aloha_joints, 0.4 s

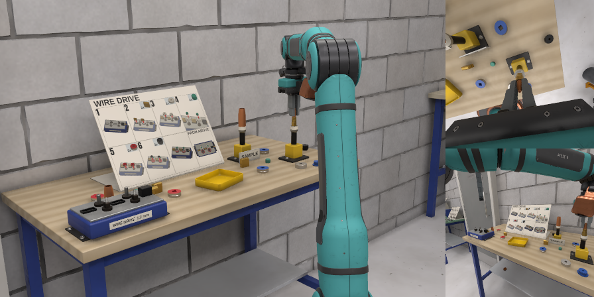R joints 24 12 82 0 86 147, 715 -298 171, -1 0 -100, 16 -99 0, 10. Camera -772 704 517, 87 -42 -26, -44 -90 -3
[0.426, 0.207, 1.436, -0.003, 1.500, 2.559, 0.09]

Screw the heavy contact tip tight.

[0.426, 0.205, 1.440, -0.004, 1.492, 2.565, 0.23]
